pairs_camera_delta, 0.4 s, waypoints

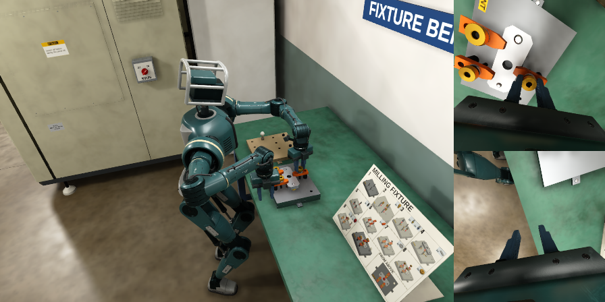R 162 187 1318, 11 81 57, 99 -16 3, 38. L 352 81 1534, 11 81 58, 90 -33 30, 27. Base. Camera 1085, -11 -81 -57

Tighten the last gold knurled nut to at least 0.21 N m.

R: position x=+1 y=+1 z=+0 rotation rx=+0.1 ry=+0.0 rz=+0.1 | L: position x=+3 y=+1 z=-3 rotation rx=+0.2 ry=+5.1 rz=+3.0 grip=-27 | base forward=+0 left=+0 turn_left=+0.0
